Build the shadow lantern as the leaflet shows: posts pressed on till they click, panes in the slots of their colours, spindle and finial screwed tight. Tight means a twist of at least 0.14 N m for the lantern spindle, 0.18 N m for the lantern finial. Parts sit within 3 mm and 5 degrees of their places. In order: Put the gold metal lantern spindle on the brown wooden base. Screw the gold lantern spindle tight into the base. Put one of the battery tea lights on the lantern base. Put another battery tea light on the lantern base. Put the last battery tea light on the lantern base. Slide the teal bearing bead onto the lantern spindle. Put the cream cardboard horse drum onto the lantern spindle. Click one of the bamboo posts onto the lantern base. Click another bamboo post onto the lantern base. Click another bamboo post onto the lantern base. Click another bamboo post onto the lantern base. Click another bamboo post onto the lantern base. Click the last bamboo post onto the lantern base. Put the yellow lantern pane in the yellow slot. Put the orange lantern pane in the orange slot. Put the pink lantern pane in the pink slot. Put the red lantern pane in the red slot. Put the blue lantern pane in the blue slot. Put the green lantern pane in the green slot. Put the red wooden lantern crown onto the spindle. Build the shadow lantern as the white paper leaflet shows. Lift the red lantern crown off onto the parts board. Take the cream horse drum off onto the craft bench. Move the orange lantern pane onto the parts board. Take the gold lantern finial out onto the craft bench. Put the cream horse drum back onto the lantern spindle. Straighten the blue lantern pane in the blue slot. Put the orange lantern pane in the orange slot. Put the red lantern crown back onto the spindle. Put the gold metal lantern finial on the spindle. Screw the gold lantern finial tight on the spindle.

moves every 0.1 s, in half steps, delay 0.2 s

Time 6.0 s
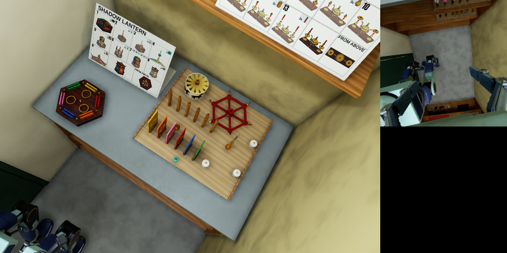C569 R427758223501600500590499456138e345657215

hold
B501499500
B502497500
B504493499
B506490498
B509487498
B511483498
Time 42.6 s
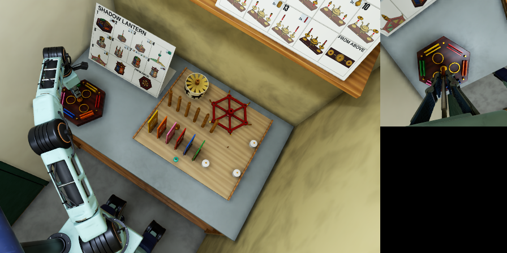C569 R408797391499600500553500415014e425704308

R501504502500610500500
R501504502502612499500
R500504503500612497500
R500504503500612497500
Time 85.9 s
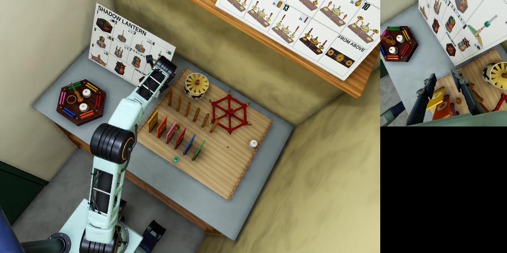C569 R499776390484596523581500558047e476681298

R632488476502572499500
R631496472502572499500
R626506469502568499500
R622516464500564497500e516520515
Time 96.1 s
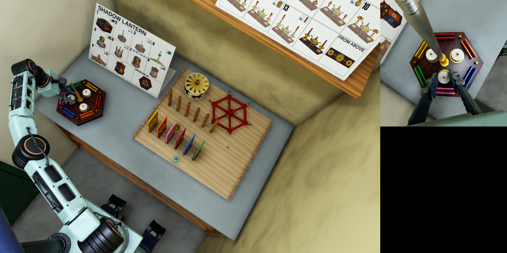C569 R397812391531595508522501403034e402732304

R501504502500500500514
R501504502500500500510
R500502500
hold
hold
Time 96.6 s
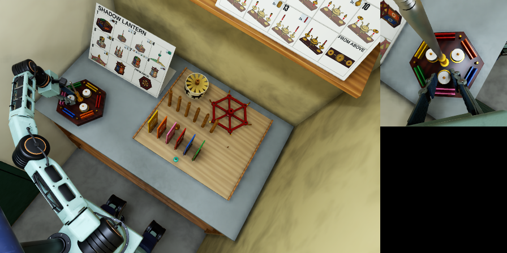C569 R397813392531595507522500403044e402732304

hold
R500468500
R500440500
R500456500
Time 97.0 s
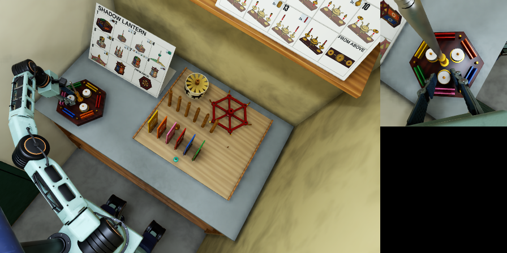C569 R397812391531595507522500403044e402731303

Re510488505
R501502502
Re512488508
R501492489500500500492e509466498
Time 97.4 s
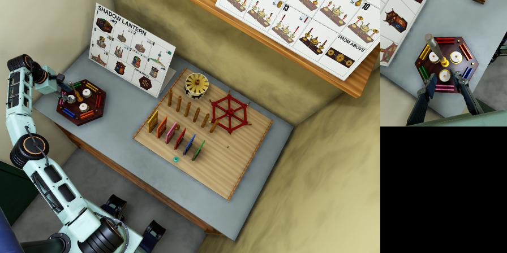C569 R397805391531595508522500403044e404727304

R503472461500498500500e490426464
R506462424498496501500
R510474394498494501500
R515496382498494501500
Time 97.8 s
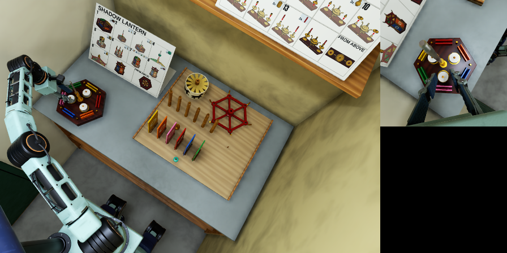C569 R398801386530595508523500403036e402712296

R518506377500496500500
R528506379500496500500
R542506390497494500500
R558506408496494501500
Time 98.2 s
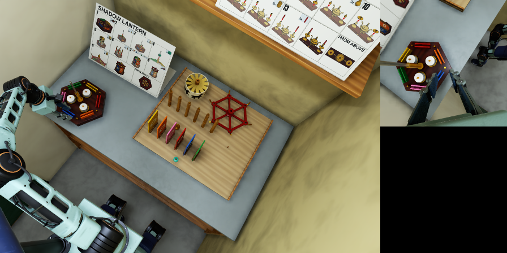C569 R401800360528595510528501404036e400692275

R575508428496494501500
R592508442498492501500e538454473
R605508457498492501500
R619508469497492503500
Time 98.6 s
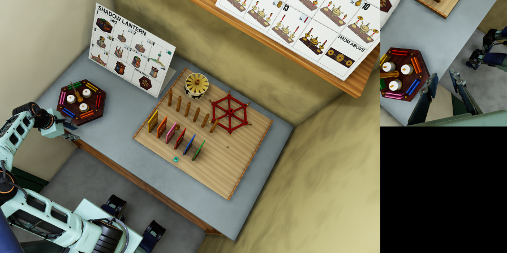C569 R416802341527596510533501406036e408679265

R628510477497492503500
R632510479498490501500
R628508480497490500500
R626508481497492500500
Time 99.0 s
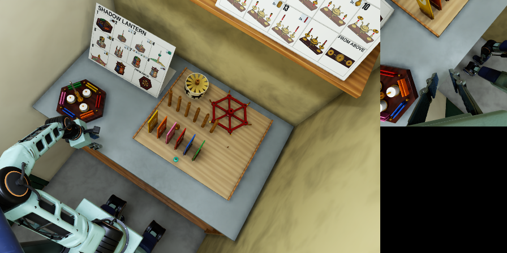C569 R442804335523597511540501408036e422671268

R629510482498490501500
R628510480498490501500
R628510480498492501500
R626510481498492501500
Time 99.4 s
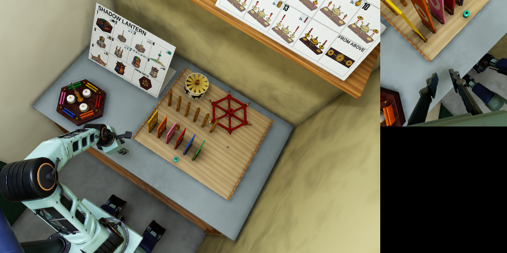C569 R471806331521597512547500412036e439667275

R626510481498490501500
R626508481497490503500
R625508483498492501500
R619510482500492503500
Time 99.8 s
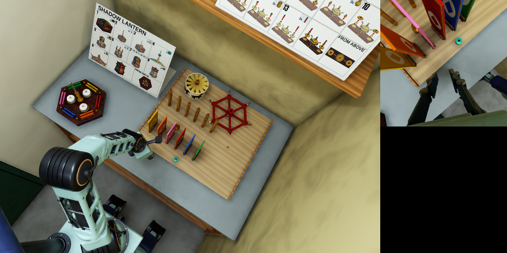C569 R499808327519597512553500415036e461667280

R590506486500492503500
R563504488
R530502495
hold
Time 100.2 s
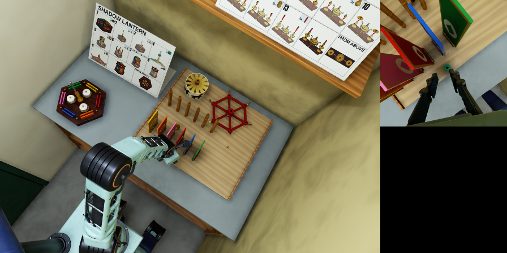C569 R522810324516598512558500419036e477669281

hold
hold
hold
hold
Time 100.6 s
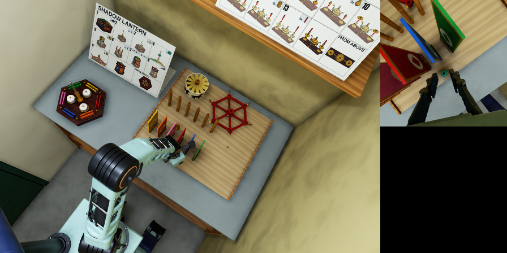C569 R525810323516598512558500419036e478669281

hold
R501520502
R501540502499498498500
R501548502
R501540502502500499500
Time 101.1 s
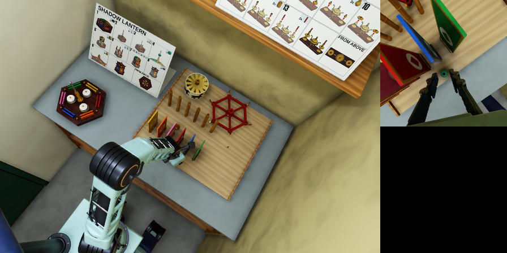C569 R525815323517598512559499419036e480671284

R502524499
hold
hold
R500500500500500500464
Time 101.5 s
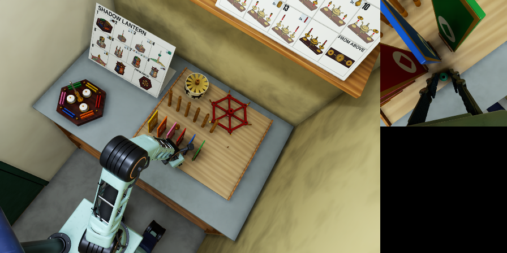C569 R525820324517598512559500419036e483674287

hold
hold
hold
hold
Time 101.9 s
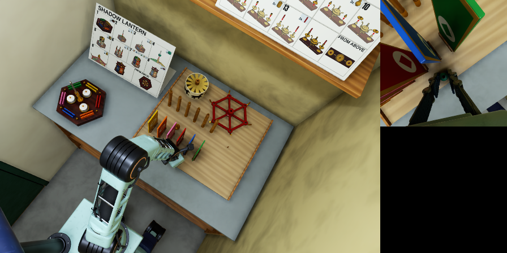C569 R525820324517598512559500419022e483674287

hold
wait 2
R500468500
R500432500
R500402500
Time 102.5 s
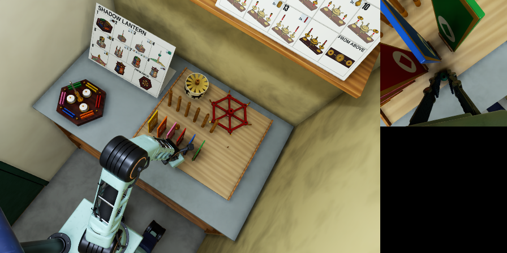C569 R525818324518598512559500419022e481672285

R498384501
R491384505
R484388512
R470404520
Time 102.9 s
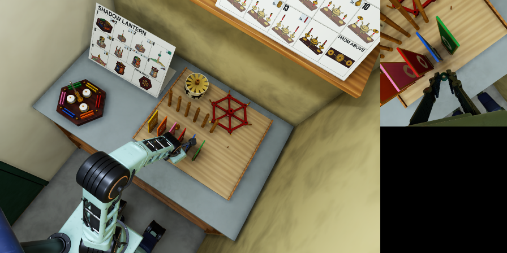C569 R524794324517598513559500419022e471662270

R452420530498498501500
R431442543
R414456553500498500500
R400472559499496498500
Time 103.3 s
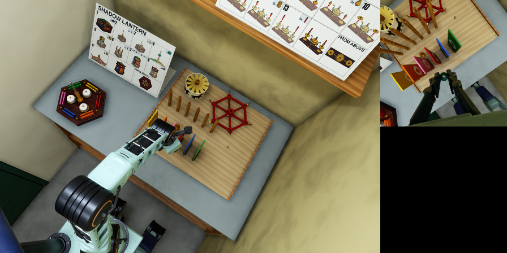C569 R514776330517598513559500420022e465658258

R392480564498496501500
R392486564500496503500
R390486565501496502500
R390486565
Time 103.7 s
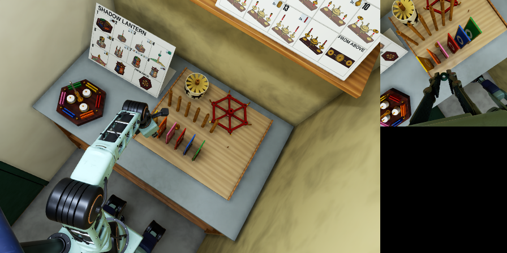C569 R490770344517598512561499421022e460659261

R390484565500496500500
R392484564501494502500e459518538
R390484565
R387486565501496502500
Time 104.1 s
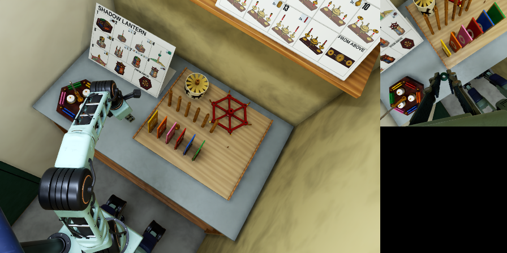C569 R466767358517598513564499423022e453662269

R390486565500496500500
R392486564501496502500
R390484565503496500500
R390486565503496500500
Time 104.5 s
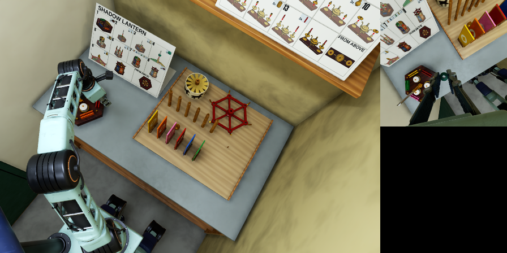C569 R441763372516598513566499424022e443669280

R390486565501496502500
R394488564501496502500
R402492558
R435510538503498500500
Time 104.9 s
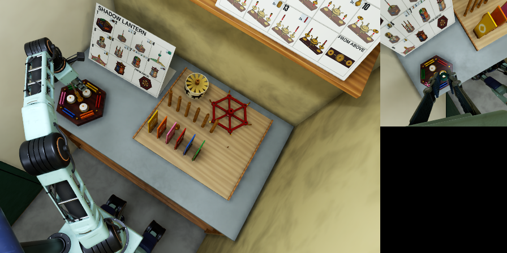C569 R417760386516598513567499426022e432682293

R475528516
R498520504501498502500
hold
hold
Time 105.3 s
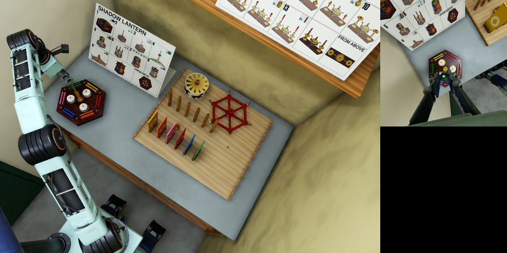C569 R408763391516598514568500427022e428690299

hold
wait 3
R501504502
R503508503
R503510503
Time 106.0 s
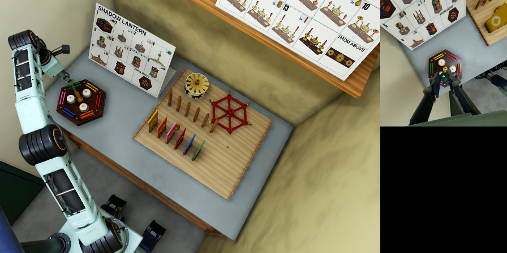C569 R408764391515598514569500427022e428690299

R501510502501500502500
R500510500
R500508500
R500510500
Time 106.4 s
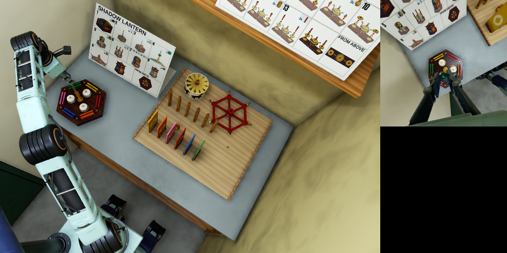C569 R409766391515598515568501427022e428689299

R500512500
R500510500
R500510500
R500510500
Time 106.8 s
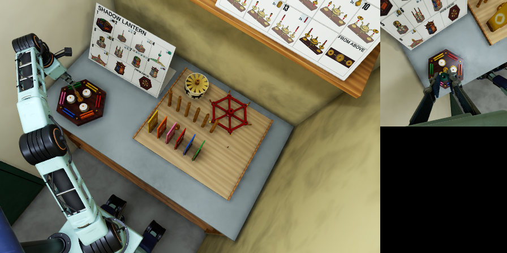C569 R408768391515598515568501427022e428690299

R500510500
R500508500
hold
hold
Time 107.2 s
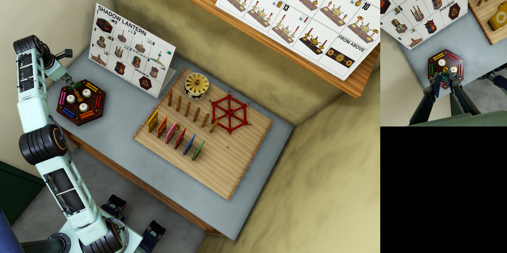C569 R408770391515598515569501427022e428690299

R502516499
R502534499
R502548499
R502554499
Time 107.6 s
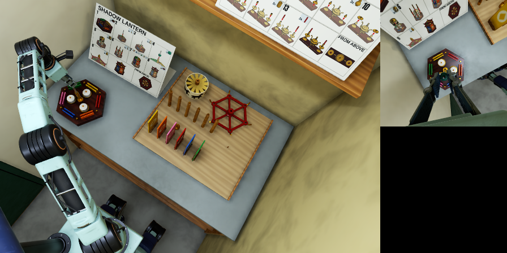C569 R408774391515598515569501427022e427691299

R500558500
R500560500
R502552499
R503540500
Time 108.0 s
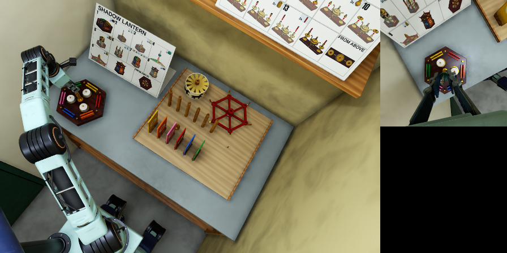C569 R408787391515598515569501427022e426694301

R502524499
hold
hold
R503502500499502498515
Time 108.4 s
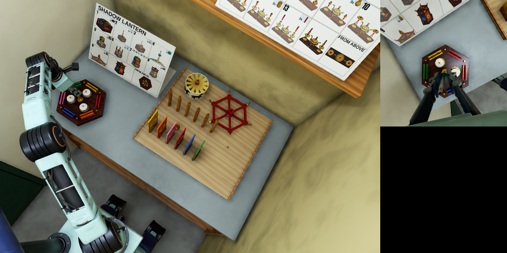C569 R408792391515598515569501427022e425695302

R503502500499502498514
hold
hold
R497498500
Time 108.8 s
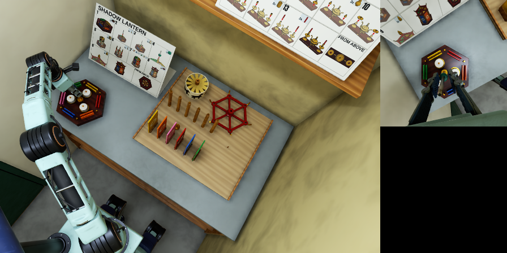C569 R409792391515598514568500427037e425696302

hold
hold
hold
hold
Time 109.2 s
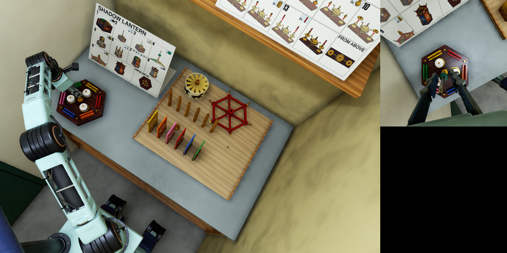C569 R409792391515598514568500427036e425696302

hold
R500466500
R500426500
R500394500
R501380502
R506378500
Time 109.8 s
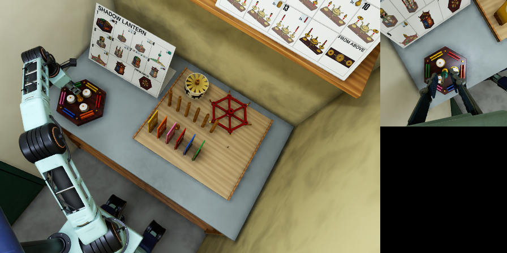C569 R409778391515598515568501427036e427691300

R514386498
R533416498
R557442499502500499504
R587480497502500496500
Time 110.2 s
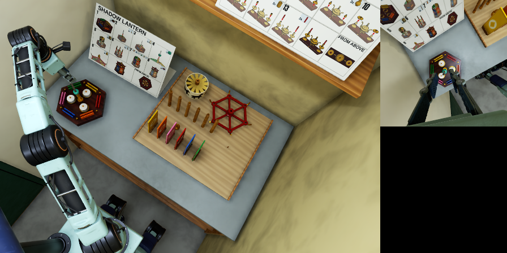C569 R412754391515598515568501427036e431687297

R608506494502500496500
R618524493503500497500
R621530494505500496500
R625532495503500495500
